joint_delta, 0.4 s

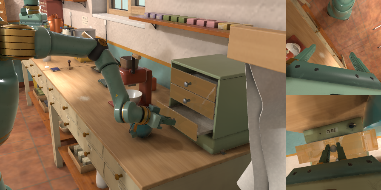R joints 85 22 136 104 155 95 25, 314 -682 965, 66 -65 -37, 70 71 0, 21. L joints 124 4 -101 85 -91 103 -136, 411 -39 1231, 0 0 -100, 0 100 0, 110. Torso joints 415. Camera -713 -860 1449, 90 26 -34, 28 -96 1

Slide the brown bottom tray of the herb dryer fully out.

R490492497523490535495479 L500501500502500499501500
